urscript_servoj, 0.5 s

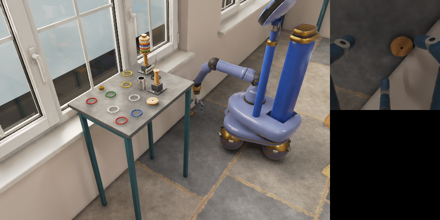R joints -24 76 -18 79 36 31 -27, 562 101 108, 0 0 -100, 97 23 0, 99, tips 0 -58 146, 50 29 146, -49 29 147. Torso joints 11. Base. Camera -848 1601 1609, 62 -50 -60, -64 -77 -2
servoj([-0.4140, 1.3179, -0.3211, 1.3867, 0.6313, 0.5437, -0.4643])
rq_move(78)
set_thumb([0.000, -0.058, 0.146])
set_index([0.050, 0.029, 0.146])
set_middle([-0.049, 0.029, 0.147])
set_torso([0.011])
set_base([0.000, 0.000, 0.0000])

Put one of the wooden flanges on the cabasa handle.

servoj([-0.4029, 1.4031, -0.3305, 1.2631, 0.6231, 0.5793, -0.4320])
rq_move(91)
set_thumb([0.000, -0.055, 0.146])
set_index([0.045, 0.026, 0.146])
set_middle([-0.046, 0.027, 0.147])
